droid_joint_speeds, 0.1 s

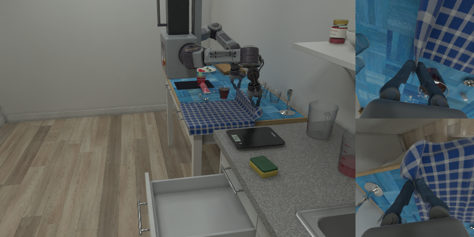R joints 99 35 67 105 68 7 69, 401 -179 944, 18 0 -98, -98 0 -18, 2. L joints 105 23 59 103 61 2 -101, 400 130 945, 18 0 -98, -98 -1 -18, 2. Torso joints 556. Base. Camera -237 -1608 1546, 13 90 -41, 99 -15 -1

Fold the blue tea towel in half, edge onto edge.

[0.00, 0.00, 0.00, 0.00, 0.00, 0.00, 0.00, 0.94, 0.00, 0.00, 0.00, 0.00, 0.00, 0.00, 0.00, 1.00, 0.000, 0.000, 0.000, 0.00]
